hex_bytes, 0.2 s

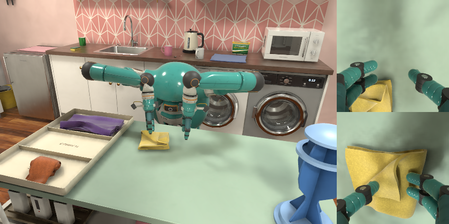R -80 558 1039, 8 95 -30, -5 31 95, 40, tips 0 -29 146, 12 28 147, -12 28 147. L 82 509 928, -5 100 3, -5 3 -100, 45, tips 0 32 145, 12 -31 147, -12 -31 147. Base. Camera 1408, 0 41 91, 100 -1 0

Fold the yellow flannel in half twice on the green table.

8017FD820800800800C3C8008557F38007C27F38007BB7F3800800800800800800A36800800800800800800800800800800800800
